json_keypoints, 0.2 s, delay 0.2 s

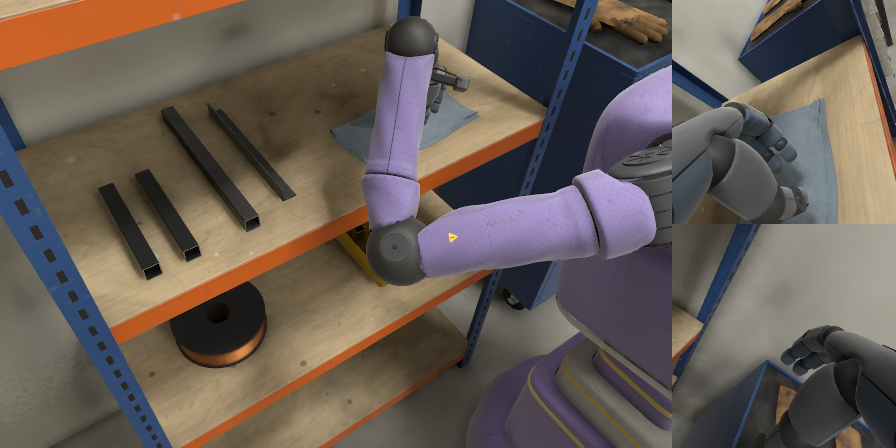R 583 -144 1241, 0 0 -100, 99 -14 0, 83, tips 17 -11 104, 26 92 107, 7 92 107. L 479 264 1010, 0 0 -100, -56 83 0, 25, tips 17 -20 105, 26 -61 106, 7 -61 106. Camera -102 840 1596, 56 -38 -74, -55 -83 0
{"right": {"points": [582.9, -144.1, 1360.9, 532.6, -136.1, 1240.8, 634.1, -151.0, 1241.0], "thumb": [16.7, -10.8, 104.2], "index": [26.3, 91.8, 106.6], "middle": [7.2, 91.8, 106.6]}, "left": {"points": [478.7, 264.0, 1129.8, 466.3, 282.9, 1009.8, 491.7, 245.5, 1009.8], "thumb": [16.7, -19.9, 105.3], "index": [26.3, -60.7, 106.5], "middle": [7.2, -60.7, 106.5]}}

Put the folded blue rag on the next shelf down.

{"right": {"points": [582.9, -143.9, 1360.9, 532.4, -135.9, 1240.8, 634.0, -150.8, 1241.0]}, "left": {"points": [494.8, 213.3, 1126.9, 488.0, 237.2, 1006.9, 503.9, 190.2, 1006.9], "thumb": [16.7, -18.0, 105.3], "index": [26.3, -62.6, 106.5], "middle": [7.2, -62.6, 106.5]}}
